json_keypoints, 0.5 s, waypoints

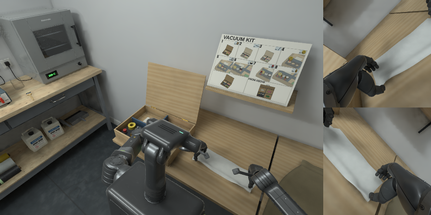R 480 -246 48, 7 0 -100, 98 21 7, 56, tips 15 12 125, 21 82 125, 4 83 125, -12 83 122, -28 85 109. L 478 32 44, 5 0 -100, -99 14 -5, 55, tips 15 -12 124, 21 -82 125, 4 -83 125, -12 -83 122, -28 -83 109. Base. Camera -154 -212 903, 63 50 -60, 59 -81 -6
{"right": {"points": [471.3, -245.7, 167.5, 442.8, -253.8, 45.2, 516.5, -237.9, 50.4], "thumb": [15.0, 11.7, 124.6], "index": [21.1, 82.1, 125.4], "middle": [3.6, 82.5, 125.1], "ring": [-12.2, 82.6, 121.8], "little": [-27.7, 84.6, 109.5]}, "left": {"points": [472.1, 31.7, 164.1, 441.0, 37.1, 42.3, 515.6, 26.8, 46.2], "thumb": [14.9, -11.9, 124.1], "index": [21.1, -82.1, 125.2], "middle": [3.7, -82.6, 125.1], "ring": [-12.4, -83.2, 121.9], "little": [-27.5, -82.9, 109.4]}, "base": [0.0, 0.0, 0.000]}

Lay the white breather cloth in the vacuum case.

{"right": {"points": [504.3, -306.0, 224.8, 475.4, -329.6, 104.2, 536.5, -280.6, 105.4], "thumb": [15.1, 10.1, 124.5], "index": [21.1, 83.1, 125.3], "middle": [3.7, 83.6, 125.0], "ring": [-12.2, 83.7, 121.7], "little": [-27.6, 85.3, 109.4]}, "left": {"points": [494.3, -15.7, 201.1, 466.7, 9.5, 80.6, 525.9, -41.0, 81.6], "thumb": [15.0, -10.5, 124.0], "index": [21.1, -83.1, 125.1], "middle": [3.8, -83.5, 125.1], "ring": [-12.3, -84.2, 121.9], "little": [-27.5, -85.8, 109.5]}, "base": [0.1, 0.2, 0.000]}
